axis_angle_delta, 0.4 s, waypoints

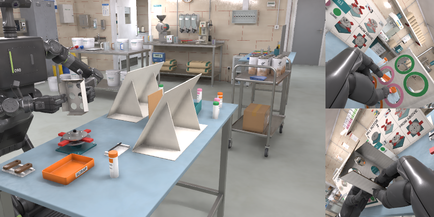R 378 -28 1028, -4 100 -1, 100 4 0, 0, tips 15 42 123, 23 52 125, 7 53 125, -10 43 56, -22 42 51. L 415 49 1029, 29 -96 2, -95 -29 -4, 11, tips 15 -28 125, 15 -65 126, 6 -43 74, -10 -40 66, -21 -39 60. Base. Camera 1470 -910 1380, -49 82 -30, 86 52 -1

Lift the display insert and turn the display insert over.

right position: 0.0 0.0 0.0; thumb: 0.7 3.9 -2.5; index: -0.6 -2.3 -1.3; middle: -0.2 -1.9 -1.2; ring: 0.0 0.0 0.0; little: 0.0 0.0 0.0
left position: 0.9 -3.0 0.0; rotation: 0.12 -0.38 0.92 0.9; gripper: 1.1; thumb: 0.0 0.0 0.0; index: 0.0 0.0 0.0; middle: 0.0 0.0 0.0; ring: 0.0 0.0 0.0; little: 0.0 0.0 -0.1
base: 0.0 0.0 0.0
